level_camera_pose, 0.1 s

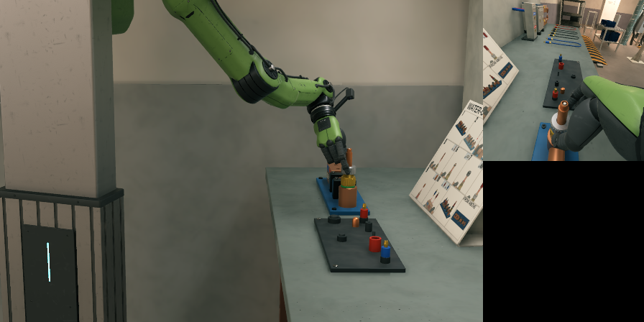R 270 448 1971, 42 90 -10, -23 0 -97, 24, tips 14 20 124, 16 74 126, 7 44 63, -10 42 56. Base. Camera 560, 0 22 98, 100 -1 0
R567612743542590490477500403024t500500500i500500500m500500500r500500500 B500500500

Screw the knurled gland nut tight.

R568612743542590492483500401025i500501500m500499507r500498506
